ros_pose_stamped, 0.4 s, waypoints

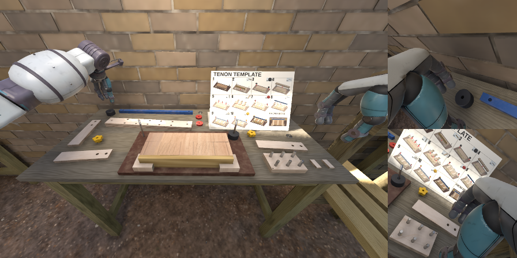R 612 -331 214, 0 0 -100, 99 14 0, 59, tips 22 18 153, 30 97 154, 5 98 154. L 874 600 124, -1 -1 -100, -48 -87 1, 64, tips 21 -16 153, 30 -100 155, 6 -101 154. Camera 264 13 425, 79 12 -60, 15 -99 0
right_pose: {position: {x: 0.6119, y: -0.3307, z: 0.2145}, orientation: {x: 0.656, y: 0.755, z: 0.000, w: 0.001}}
right_gripper: {position: 0.0590}
right_thumb: {thumb_x: 0.0216, thumb_y: 0.0182, thumb_z: 0.1527}
right_index: {index_x: 0.0303, index_y: 0.0972, index_z: 0.1545}
right_middle: {middle_x: 0.0054, middle_y: 0.0980, middle_z: 0.1541}
left_pose: {position: {x: 0.8741, y: 0.6004, z: 0.1242}, orientation: {x: 0.968, y: -0.250, z: -0.004, w: 0.004}}
left_gripper: {position: 0.0644}
left_thumb: {thumb_x: 0.0209, thumb_y: -0.0158, thumb_z: 0.1532}
left_index: {index_x: 0.0300, index_y: -0.1004, index_z: 0.1548}
left_middle: {middle_x: 0.0058, middle_y: -0.1007, middle_z: 0.1543}

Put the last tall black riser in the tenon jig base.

right_pose: {position: {x: 0.6117, y: -0.3309, z: 0.2140}, orientation: {x: 0.656, y: 0.755, z: 0.000, w: 0.001}}
right_gripper: {position: 0.0593}
right_thumb: {thumb_x: 0.0218, thumb_y: 0.0179, thumb_z: 0.1527}
right_index: {index_x: 0.0303, index_y: 0.0975, index_z: 0.1545}
left_pose: {position: {x: 0.8984, y: 0.6498, z: 0.0906}, orientation: {x: 0.977, y: -0.213, z: 0.000, w: 0.001}}
left_gripper: {position: 0.0656}
left_thumb: {thumb_x: 0.0210, thumb_y: -0.0155, thumb_z: 0.1532}
left_index: {index_x: 0.0299, index_y: -0.1004, index_z: 0.1548}
left_middle: {middle_x: 0.0058, middle_y: -0.1001, middle_z: 0.1543}
